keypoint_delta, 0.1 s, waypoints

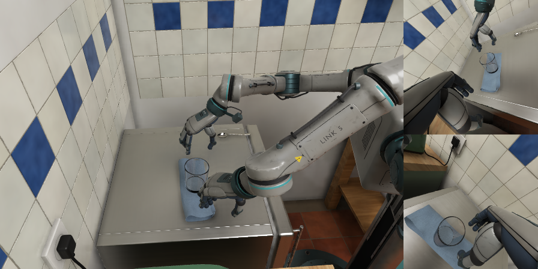R -19 615 701, 0 100 1, -97 1 -24, 56, tips 15 12 122, 21 85 123, 4 81 123, -13 81 119, -28 92 103. L 44 584 453, 0 100 0, 77 0 -64, 50, tips 15 -15 122, 21 -80 123, 4 -80 123, -12 -80 119, -28 -82 106. Camera 1609, -1 62 78, 100 2 0

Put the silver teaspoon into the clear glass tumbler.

R506499520492501506511501492t500503500i500493500m500497500r500496500l500494502 L500500500504500497496500502t500500500i500500500m500500500r500500500l500501500
